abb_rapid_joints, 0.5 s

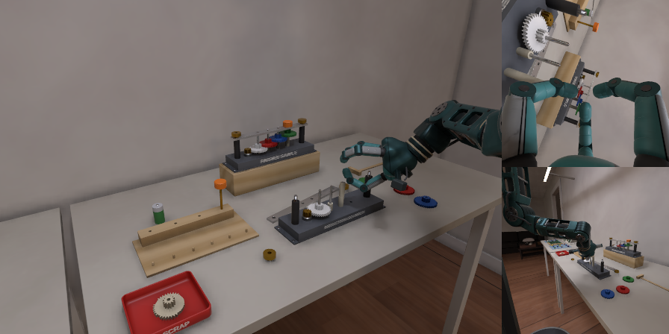R joints 32 -11 93 40 -85 -74, 407 42 945, 70 69 -20, 31 -4 95, 25, tips 0 -21 136, 18 10 136, -18 10 136. Torso joints 836. Base. Camera -151 546 1257, 83 -39 -40, -44 -90 -3
MoveAbsJ [32.4,-11.0,93.1,40.4,-84.8,-74.4], vmax, fine, tool0;
g_MoveTo 24.7;
Set_thumb [0.0,-20.8,136.0];
Set_index [18.0,10.4,136.0];
Set_middle [-17.6,10.2,136.5];
Set_torso [836.2];
Set_base [0.0,0.0,0.0];

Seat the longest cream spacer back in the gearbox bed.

MoveAbsJ [26.7,-7.6,100.1,26.9,-90.7,-79.3], vmax, fine, tool0;
Set_thumb [0.0,-20.3,136.0];
Set_index [18.1,10.0,135.9];
Set_middle [-16.9,9.6,136.2];
